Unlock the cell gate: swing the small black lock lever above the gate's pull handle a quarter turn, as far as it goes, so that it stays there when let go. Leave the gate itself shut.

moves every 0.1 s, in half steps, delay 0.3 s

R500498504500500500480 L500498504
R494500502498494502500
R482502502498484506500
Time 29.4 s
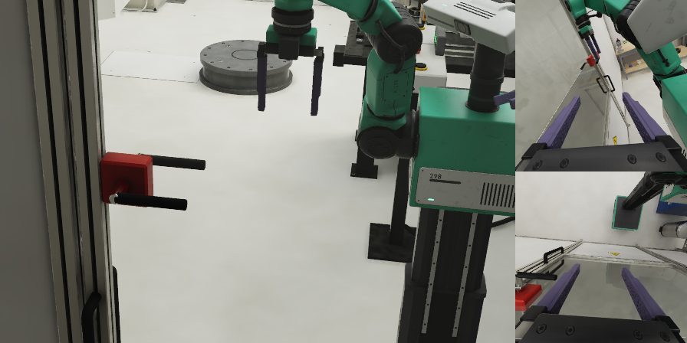C528 R514652590500600500599500485080e563628632 L608647595405529488498533594080e694692583

R470504500496474510500e500502496 L500500502
R460506499494470512500e500502496
R456510499494468514500e496500498
R454510499496466514500e496500498
R454508497496466514500e498502494
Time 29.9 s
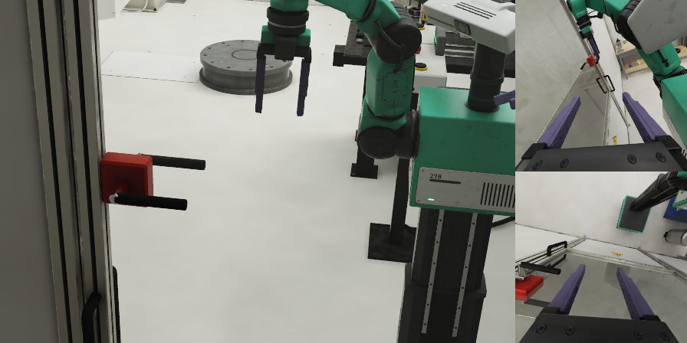C528 R508653590494600497600506502060e562628632 L608647595405529488498533595080e694692583

R454510497494466514500e498502494
R456510497494466514500e500502496
R458512495494466514500e500502494
R458512493494466516500e498504494
R458514493494466516500e496504494
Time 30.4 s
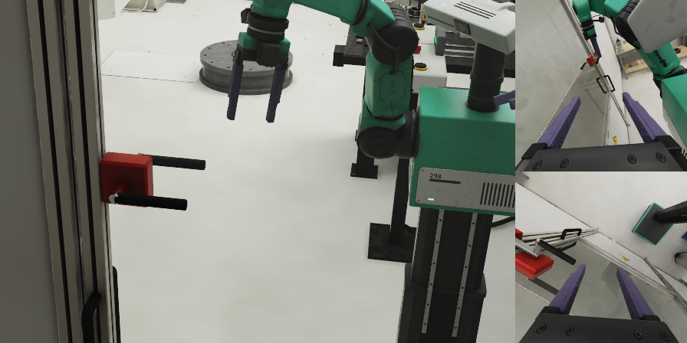C528 R495657588484598489593518533060e561629631 L608647595405529488498533595080e694692583

R460516493494466514500e494502494
R460516493494466514500e494502494
R460518491494466514500e492502494
R462520488494466514500e490504492
R466522486494468514500e492504492
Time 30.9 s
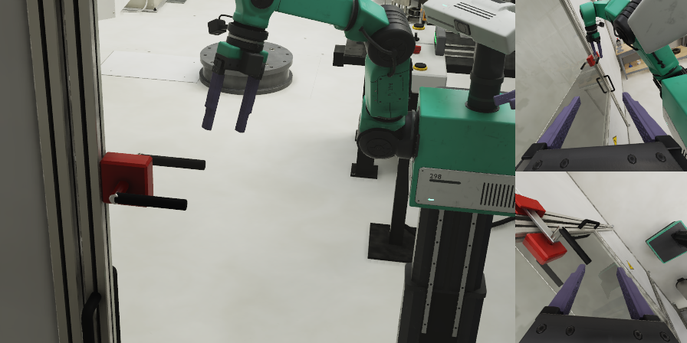C528 R483661585477594477572533561060e560629630 L608647595405529488498533595080e694692583

R468524486494468514500e490504494
R470526484494466514500e490504492
R474526484494466514500e488506492
R478526484494466514500e490506492
R482526484494466514500e490506492
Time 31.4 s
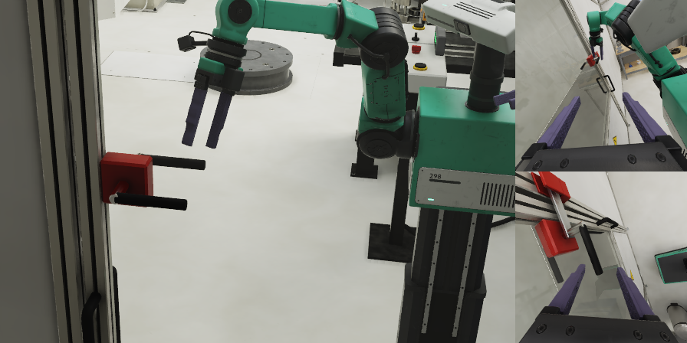C528 R474668581475590466548542577060e557630628 L608647595405529488498533595080e694692583

R486524484494468514500e492504492
R492520486494474512500e494506490
R494516490496482508500e494506490
R496514492498488504500
R498510496
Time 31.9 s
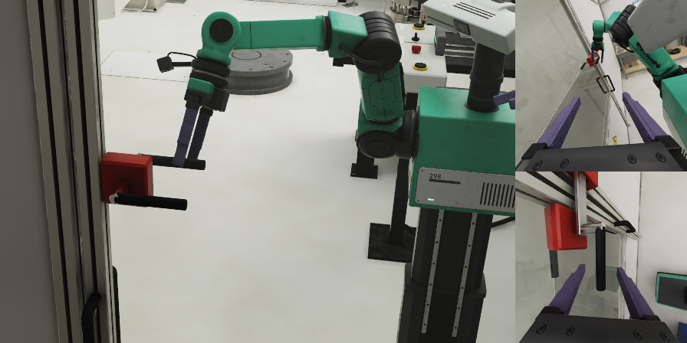C528 R469675576477586454518550584060e554632626 L607647595405529488498533594080e694692583

hold
hold
hold
hold
hold
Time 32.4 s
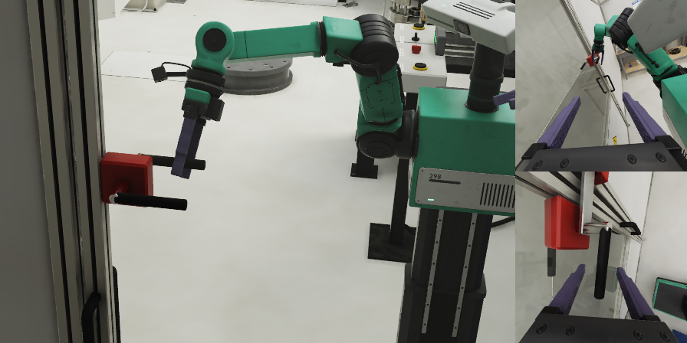C528 R468677575478585452513551585060e553632625 L608647595405529488498533595080e694692583

R504496502
R504496504
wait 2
R502498504500500502494
R504498504
hold
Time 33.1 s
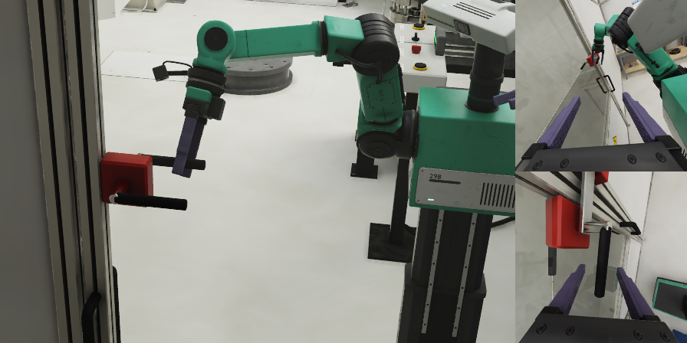C528 R469677575478585452513551585060e553632625 L608647595405529488498533595080e694692583

R504496502500500500494
hold
R502498504500500500494
hold
R502498502500500500494
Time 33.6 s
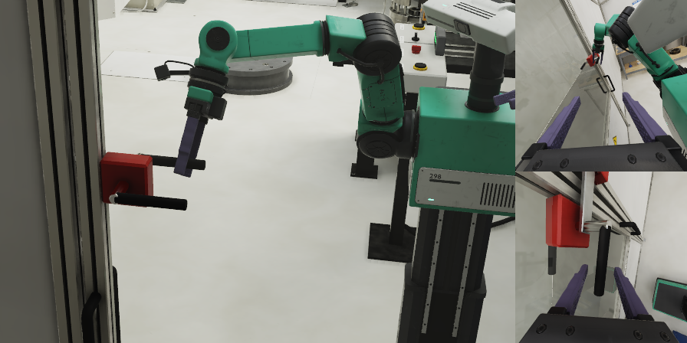C528 R469677575477585452512551585050e554632626 L608647595405529488498533595080e694692583

R502498502
R502498502500500500494
hold
R502498502500500500494
hold
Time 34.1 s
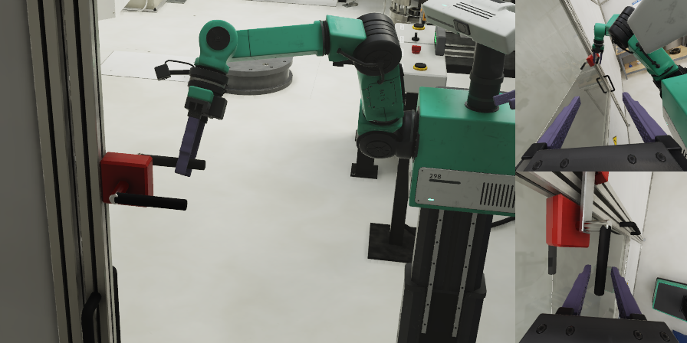C528 R469677575477585452512551585032e554632626 L608647595405529488498533595080e694692583

R502500504498500500494
hold
R502498502500500500494
hold
R502498504500500500494
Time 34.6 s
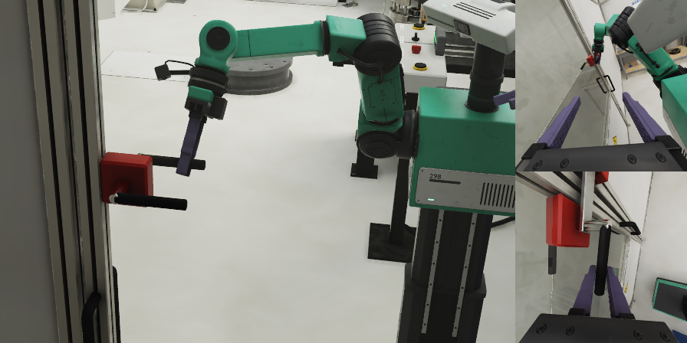C528 R469677575477584452512552585020e554632626 L608647595405529488498533595080e694692583

hold
hold
R502500504500500502500
R500508504502496506500e508504488
R498518504502490512500e514506482
R494532506506482520500e514504486
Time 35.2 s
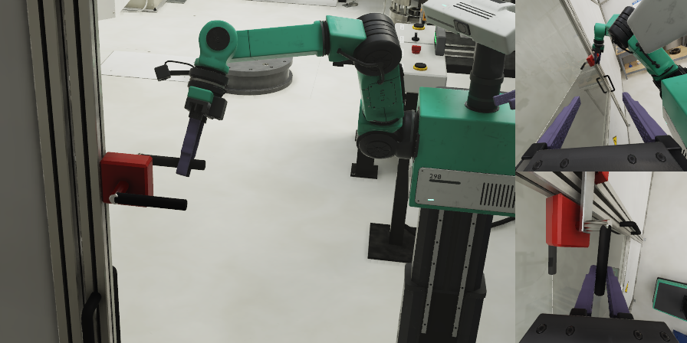C528 R469677575477585452512552585018e554632626 L608647595405529488498533595080e694692583

R490542506508478524500
R482544508510478524500
R478540510514478524500 L498498506
R472536512516478526500
R466534512518480526500
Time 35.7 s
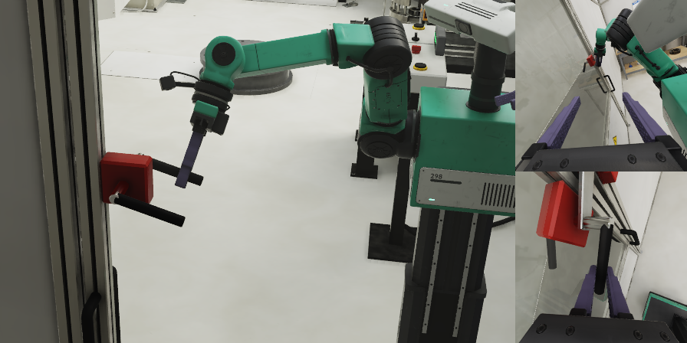C528 R467685575468582453492547588018e558633623 L608647595405528488498533595080e694692583

R462530514520482524500
R456526517522486524500
R452520517524488526500
R448514519526488526500
R446506519526490526500
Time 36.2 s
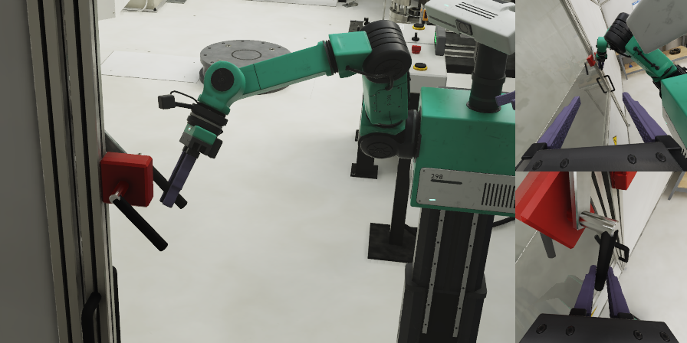C528 R458694577454581464469524592018e556634620 L608647595405528488498533595080e694692583

R448500519524494524500
R458494519520498520504
R472490514514498514500
R488490512510498508500
hold
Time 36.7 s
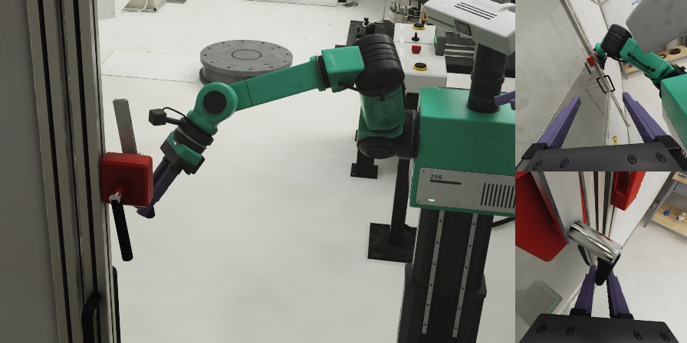C528 R446697579440577477463498593018e553639614 L607647595405529488498533595080e694692583

hold
hold
hold
hold
R498494508502500502515
R502498504500500500518
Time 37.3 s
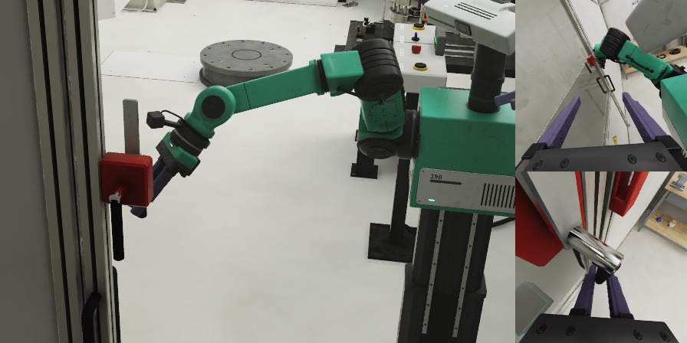C528 R446697579440577478462496592019e553640613 L608647595405529488498533595080e694692583

hold
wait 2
R506496500500500500540
R522488508500500500540
R538478520500500502514
R552466535
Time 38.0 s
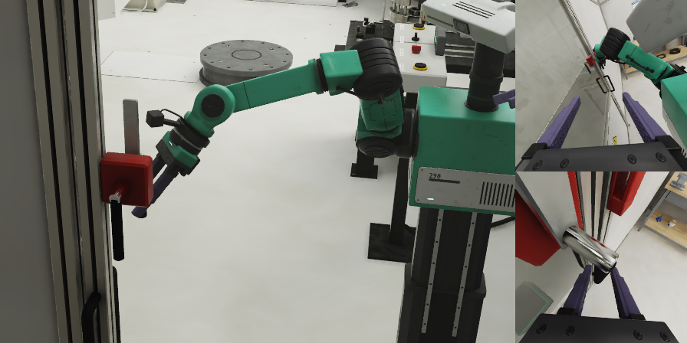C528 R446697579440577478462496592066e553640613 L608647595405529488498533594080e694692583

R561458549
R559454559
R549454561
R533460554
R521470544
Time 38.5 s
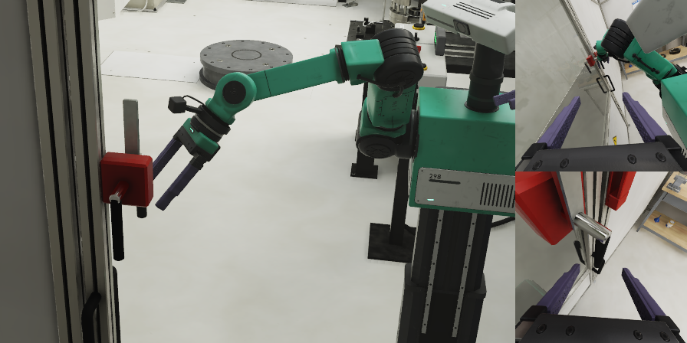C528 R459688589439576478462496592080e568634619 L608647595405529488498533594080e694692583

R510484526
hold
hold
hold
R500498504
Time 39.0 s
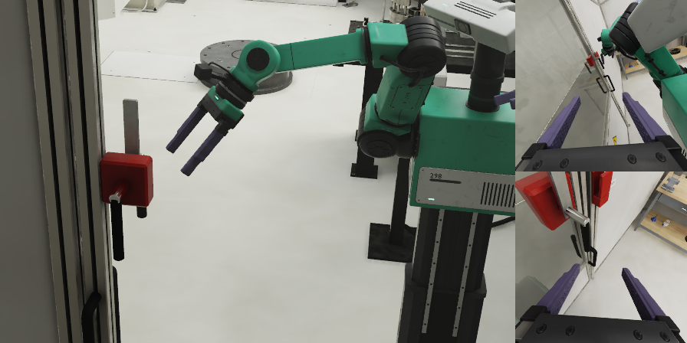C528 R465682598439576478462496592080e574632624 L608647595405529488498533595080e694692583

hold
R500498504
R498498504
hold
hold
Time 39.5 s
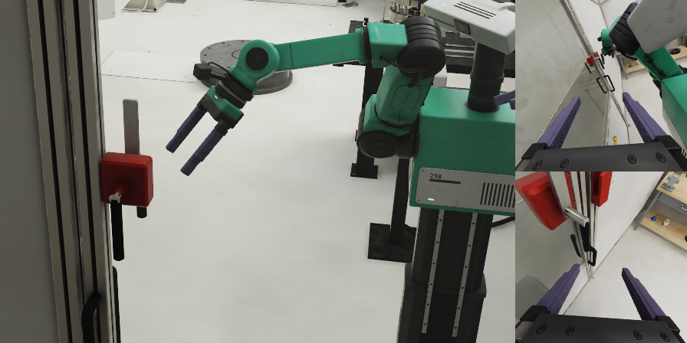C528 R465682598439576478462496592080e574632624 L608647595405529488498533595080e694692583

hold
hold
hold
hold
hold
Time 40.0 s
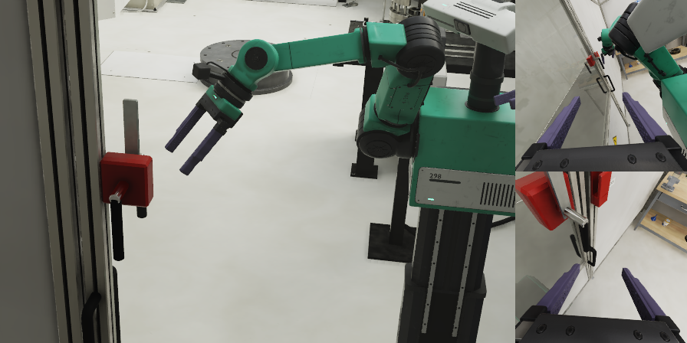C528 R464682598439576478462496592080e574632624 L608647595405529488498533595080e694692583

hold
hold
hold
hold
hold
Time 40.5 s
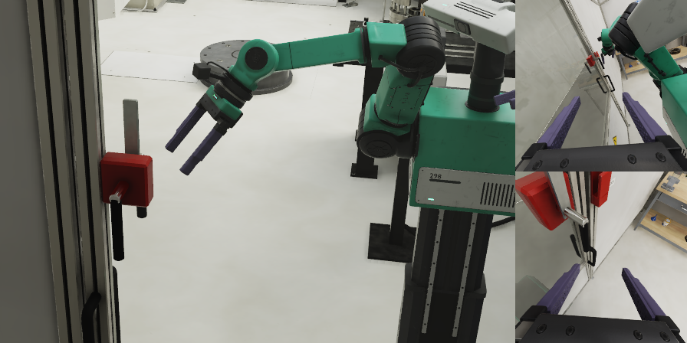C528 R464682598439576478462496592080e574632624 L608647595405529488498533595080e694692583

done
